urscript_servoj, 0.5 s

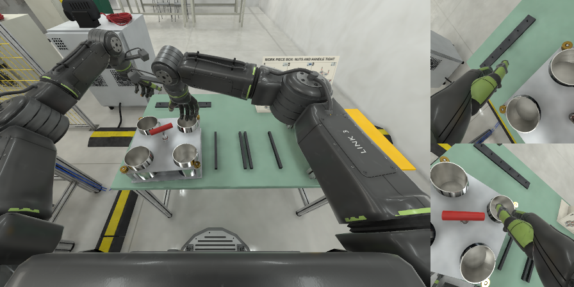R joints 95 -5 -87 70 78 -90 78, 479 124 212, -35 3 -94, 93 -5 -35, 0, tips 64 96 80, 23 81 105, 4 84 111, -13 78 106, -32 69 91. L joints 88 34 -71 51 76 -85 8, 627 303 213, -34 3 -94, -93 13 34, 0, tips 64 -96 80, 23 -81 105, 5 -84 111, -13 -79 106, -32 -69 91. Torso joints 422. Base. Head 0 52. Camera 100 2 584, 62 0 -79, 0 -100 0
servoj([1.6599, -0.0874, -1.5137, 1.2258, 1.3581, -1.5758, 1.3682]) # right
rq_move(255) # right
set_thumb([0.064, 0.096, 0.080]) # right
set_index([0.023, 0.081, 0.105]) # right
set_middle([0.004, 0.084, 0.111]) # right
set_ring([-0.013, 0.078, 0.106]) # right
set_little([-0.032, 0.069, 0.091]) # right
servoj([1.5327, 0.5974, -1.2471, 0.8971, 1.3277, -1.4879, 0.1372]) # left
rq_move(255) # left
set_thumb([0.064, -0.096, 0.080]) # left
set_index([0.023, -0.081, 0.105]) # left
set_middle([0.005, -0.084, 0.111]) # left
set_ring([-0.013, -0.079, 0.106]) # left
set_little([-0.032, -0.069, 0.091]) # left
set_torso([0.422])
set_base([0.000, 0.000, 0.0000])
set_head([-0.0009, 0.9023])

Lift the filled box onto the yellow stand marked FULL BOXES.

servoj([1.5946, -0.0086, -1.4894, 1.2419, 1.3470, -1.5869, 1.8648]) # right
set_thumb([0.065, 0.096, 0.080]) # right
servoj([1.4448, 0.7938, -1.2022, 1.1799, 1.3009, -1.5673, 0.8723]) # left
set_middle([0.005, -0.085, 0.112]) # left
set_ring([-0.013, -0.078, 0.106]) # left
set_torso([0.426])
set_base([0.000, 0.000, 0.0002])
